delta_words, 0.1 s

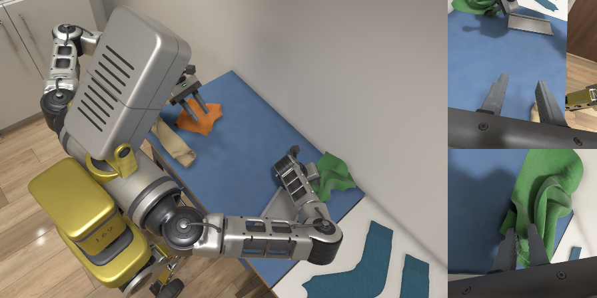R 419 955 464, 66 74 12, 73 -67 13, 16. L 12 822 635, 63 53 -57, -68 0 -74, 39. Base. Camera 1789, 9 85 52, 99 -11 0

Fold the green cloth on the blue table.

R right 0 close 8 B500500500
